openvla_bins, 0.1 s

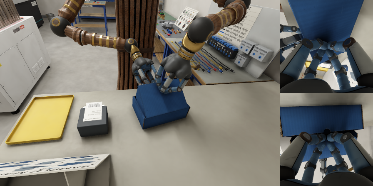R 70 -34 728, 44 87 -22, 77 -49 -42, 12, tips 0 -16 179, 16 0 179, 0 16 179, -15 0 178. L 109 -17 634, -35 71 61, 85 52 -11, 4, tips 0 15 175, 10 5 173, 5 -8 175, -5 1 174. Base. Camera 549, 6 -76 -64

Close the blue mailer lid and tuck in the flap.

128 128 128 128 128 128 17 128 128 128 128 128 128 128 128 128 127 128 128 126 129 134 124 129 126 0 128 133 131 135 128 132 128 121 133 121 128 132 128 128 128
